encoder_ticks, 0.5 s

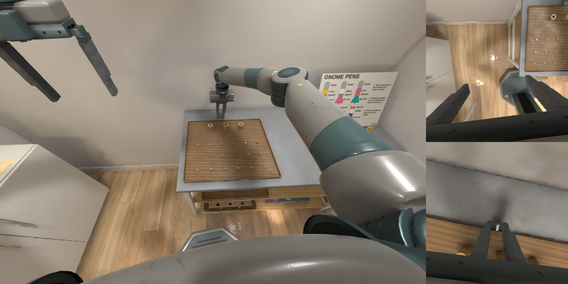R joints 85 15 -108 47 -80 73 -145, 789 -181 854, 0 0 -100, -7 -100 0, 24. L joints 114 47 -80 110 -64 109 -111, 504 251 1249, 0 0 -100, 0 -100 0, 128. Torso joints 736. Base. Camera 131 -12 1454, 61 -11 -79, -18 -98 0
3020,2221,824,2584,1134,2879,400,24,3344,2583,1140,3296,1317,3293,782,128,736,0,0,2048

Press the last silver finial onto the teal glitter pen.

3011,2218,824,2570,1133,2874,395,24,3343,2582,1140,3296,1317,3294,781,128,736,0,0,2048
